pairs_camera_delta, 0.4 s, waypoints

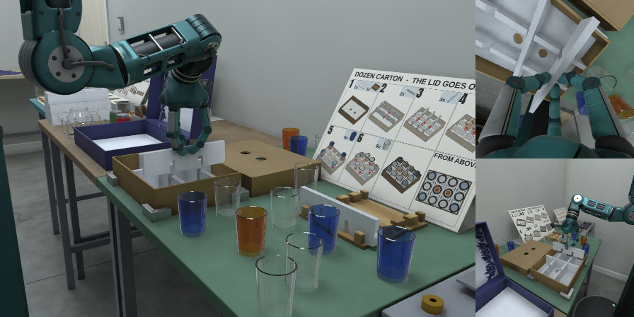R -111 -22 946, -1 95 30, 55 26 -80, 10, tips 0 -16 152, 11 6 151, -10 6 151. Base. Camera 363, 0 -96 -28

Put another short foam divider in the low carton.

position x=+0 y=+5 z=+2 rotation rx=+0.0 ry=+0.0 rz=+0.1 grip=-10 thumb thumb_x=+0 thumb_y=+10 thumb_z=-5 index index_x=-1 index_y=-6 index_z=-2 middle middle_x=+3 middle_y=-6 middle_z=-3 | base forward=+0 left=+0 turn_left=+0.0
